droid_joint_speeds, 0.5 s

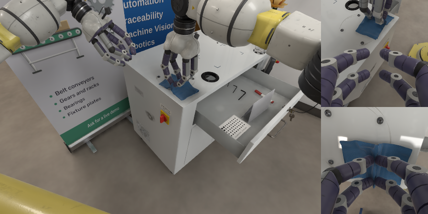R joints 99 -9 -95 46 -80 90 -9, 821 134 905, 2 3 -100, -43 -90 -3, 0, tips 29 -12 235, 29 13 235, -29 11 234, -29 -14 234. L joints 81 49 -64 68 -60 90 -158, 828 399 981, 1 -70 -71, -100 -1 0, 22, tips 30 24 234, 29 -24 235, -29 -24 235, -29 24 235. Torso joints 530. Camera 149 23 1397, 67 20 -71, 29 -96 0

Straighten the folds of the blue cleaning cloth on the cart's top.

[0.10, 0.01, 0.08, -0.02, 0.03, -0.02, 0.13, 1.00, 0.000, 0.000, 0.000, 0.000, 0.000, 0.000, 0.000, 0.000, 0.000, 0.000, 0.000, 0.000, 0.00, 0.00, 0.00, 0.00, 0.00, 0.00, 0.00, 0.89, 0.000, 0.000, 0.000, 0.000, 0.000, 0.000, 0.000, 0.000, 0.000, 0.000, 0.000, 0.000, 0.000]
